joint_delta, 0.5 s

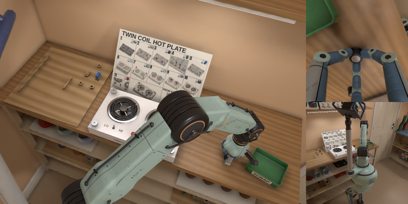R joints 43 39 87 7 48 -160, 397 -389 25, 0 -1 -100, -39 92 -1, 21, tips 0 -19 145, 13 9 144, -19 9 146. Torso joints 275. Base. Camera -177 -218 1030, 57 17 -80, 35 -94 5

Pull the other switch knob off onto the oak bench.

R501489498499513501521t500490501i512506502m492505500 B500500500
